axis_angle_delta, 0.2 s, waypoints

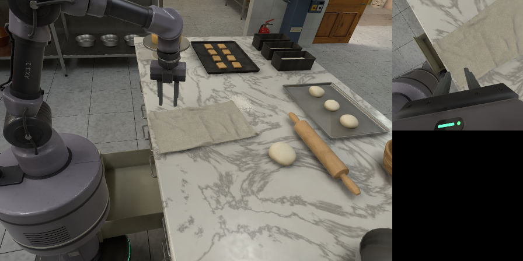R 99 -414 1021, 0 -1 -100, -23 -97 1, 39. Camera -628 -283 1533, 72 -24 -65, -25 -97 9

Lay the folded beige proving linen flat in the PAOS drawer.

position: -0.7 2.1 -0.4; rotation: 0.05 0.02 1.00 13.5
